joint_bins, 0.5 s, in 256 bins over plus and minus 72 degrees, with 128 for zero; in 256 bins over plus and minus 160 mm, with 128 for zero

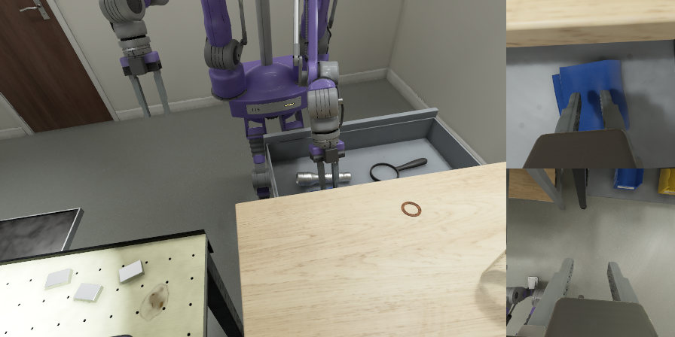R joints 25 -3 87 10 69 -27, 417 -345 309, 26 0 -97, 0 -100 0, 40. L joints -12 29 121 -9 59 17, 576 72 76, 39 2 -92, 5 -100 0, 22. Torso joints 272. Camera 1061 -115 682, -71 -1 -70, 10 99 -12

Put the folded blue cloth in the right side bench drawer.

128 128 128 128 128 128 129 132 141 138 127 124 130 0 128
